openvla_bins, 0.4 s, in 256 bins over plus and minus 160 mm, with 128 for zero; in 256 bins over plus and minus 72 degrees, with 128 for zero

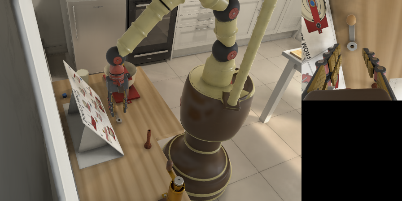R -155 44 1200, -4 82 58, 93 -18 31, 48. Base. Camera 912, 7 -75 -66

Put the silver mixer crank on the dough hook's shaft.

128 156 148 129 129 129 15 128 128 128
